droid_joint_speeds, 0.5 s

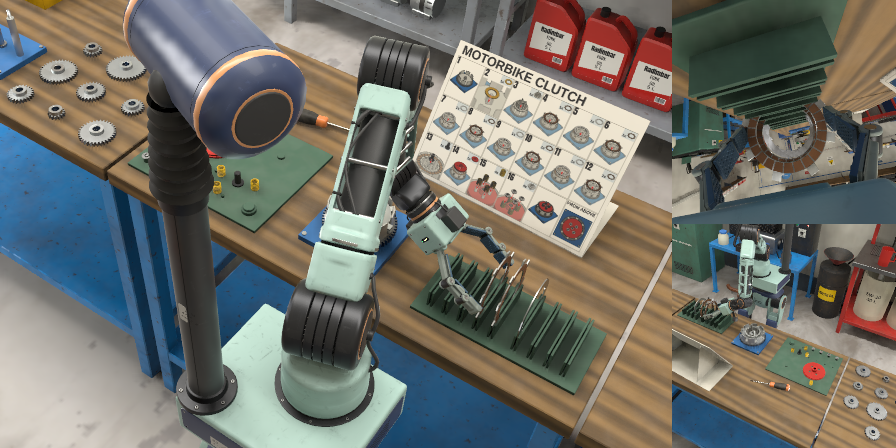R joints -17 46 1 114 -62 64 -21, 440 -97 954, 0 -83 -56, 100 1 -1, 123. Torso joints 430. Base. Camera -551 -352 2113, 59 36 -72, 56 -83 5

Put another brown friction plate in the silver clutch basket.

[0.00, -0.02, 0.00, 0.00, 0.01, 0.01, -0.02, 0.18, 0.000, 0.000, 0.000, 0.000]
